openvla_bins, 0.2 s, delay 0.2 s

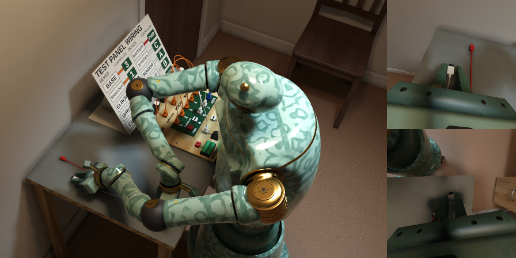R -73 288 1567, 0 81 58, -20 57 -79, 15. L -420 176 1671, -81 7 58, 40 -65 64, 23. Base. Camera 1433, 9 -65 -76

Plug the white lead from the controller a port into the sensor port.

128 128 128 128 128 128 0 128 128 128 128 128 128 0 128 128 128
